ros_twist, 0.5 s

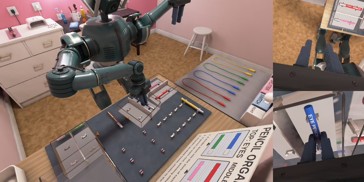R 405 -57 32, 26 4 -97, -15 99 0, 11. L 323 235 355, 0 0 -100, 0 -100 0, 28. Base. Camera 761 -393 599, -56 45 -70, 65 76 -3

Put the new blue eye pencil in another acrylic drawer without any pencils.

right_twist: {linear: {x: 0.000, y: 0.000, z: -0.007}, angular: {x: 0.00, y: 0.00, z: 0.00}}
right_gripper: {position: 0.028}
left_twist: {linear: {x: 0.000, y: 0.000, z: 0.000}, angular: {x: 0.00, y: 0.00, z: 0.00}}
left_gripper: {position: 0.028}
cmd_vel: {linear: {x: 0.000, y: 0.000}, angular: {z: 0.000}}
